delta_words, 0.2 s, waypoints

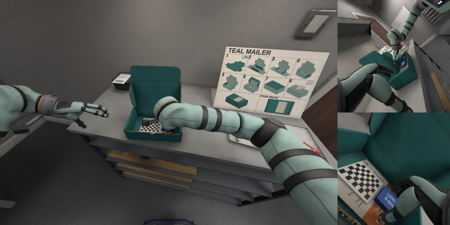R -1 400 314, 0 100 0, 8 0 100, 62, tips 12 2 105, 18 76 106, 3 76 106. L -279 324 275, 37 93 10, -89 38 -25, 81, tips 13 10 103, 18 -90 104, 3 -90 105. Base. Head 0 31. Camera 1269, 0 71 70, 100 0 0

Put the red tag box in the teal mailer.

R up 6 tipaway 0 open 6t500497500i500503500m500504500 L right 0t500500500i500500500m500500500 B500500500 E499500
